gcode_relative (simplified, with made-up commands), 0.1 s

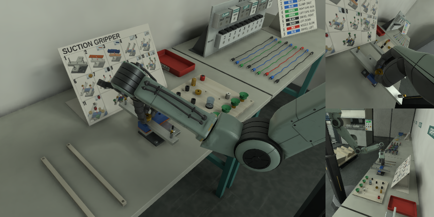R 391 -487 103, -2 -5 -100, -76 -65 5, 18, tips 17 37 148, 31 72 149, 7 76 150, -13 52 67. Base. Camera 611 143 669, -32 -71 -62, -93 36 6

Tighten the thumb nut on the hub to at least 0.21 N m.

G91 G1 X0.0 Y0.0 Z0.0 A0.0 B0.0 C0.0 S16.8
M100 (thumb) -1.5 -3.4 0.6
M100 (index) 0.5 1.6 0.1
M100 (middle) -0.1 2.3 0.7
